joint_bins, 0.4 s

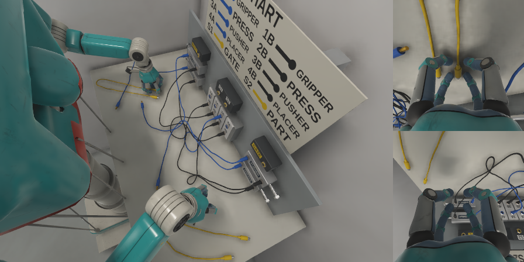R joints -10 22 -16 132 10 -91 -22, 334 -280 160, 44 1 -90, 63 71 31, 30, tips 0 -22 123, 22 0 123, 0 22 123, -22 0 123. L joints 3 27 -24 95 27 -77 -53, 364 286 15, 15 -10 -98, -22 97 -13, 31, tips 0 22 123, 23 0 123, 0 -23 123, -23 0 123. Torso joints 682. Base. Camera 237 -331 764, 26 40 -88, 91 -40 9

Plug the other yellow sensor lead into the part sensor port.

128 128 128 128 128 128 128 61 128 128 128 128 128 128 128 128 128 128 128 128 128 128 127 126 128 130 127 70 128 130 129 128 128 129 128 128 128 128 128 128 128 128 128 128
